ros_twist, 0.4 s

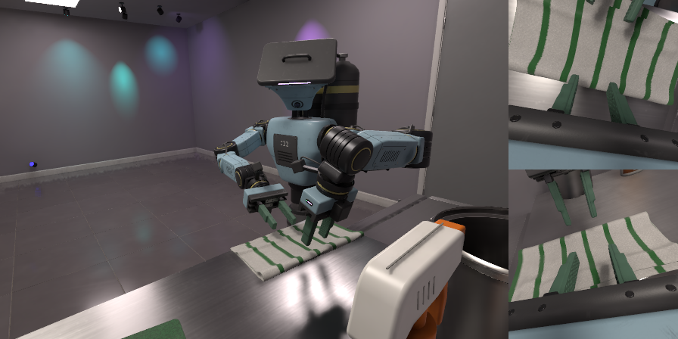R 460 361 954, 21 92 -33, 98 -22 1, 44. L 467 473 962, -2 -33 -94, -100 5 1, 42. Camera 913 848 1262, -59 -77 -25, -79 61 -3

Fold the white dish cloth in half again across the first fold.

right_twist: {linear: {x: -0.042, y: -0.010, z: -0.036}, angular: {x: -0.01, y: 0.01, z: -0.10}}
right_gripper: {position: 0.044}
left_twist: {linear: {x: -0.039, y: -0.021, z: -0.056}, angular: {x: 0.54, y: -0.02, z: -0.10}}
left_gripper: {position: 0.042}
